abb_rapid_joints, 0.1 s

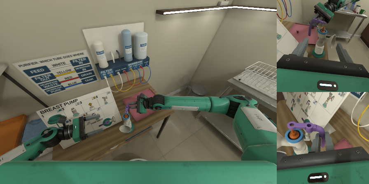R joints 66 37 -95 113 -120 18 -16, 498 63 965, 18 87 -46, 95 -3 31, 14. L joints -41 65 6 135 -44 26 -92, 359 220 999, 42 -88 -20, -90 -43 0, 80. Torso joints 706. Base. Camera 133 1 1497, 68 0 -73, 0 -100 0
T_ROB_R: MoveAbsJ [66.3,36.7,-95.0,113.3,-119.7,17.6,-16.0], vmax, fine, tool0;
T_ROB_R: g_MoveTo 13.6;
T_ROB_L: MoveAbsJ [-41.1,65.3,5.8,134.5,-44.1,25.8,-91.6], vmax, fine, tool0;
T_ROB_L: g_MoveTo 79.7;
Set_torso [706.2];
Set_base [0.0,0.0,0.0];

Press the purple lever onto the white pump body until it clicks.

T_ROB_R: MoveAbsJ [65.0,36.5,-94.0,113.7,-121.6,18.6,-15.0], vmax, fine, tool0;
T_ROB_R: g_MoveTo 0.0;
T_ROB_L: MoveAbsJ [-41.0,65.2,5.6,134.4,-44.1,25.8,-91.7], vmax, fine, tool0;
Set_torso [707.1];
Set_base [0.0,0.2,0.0];
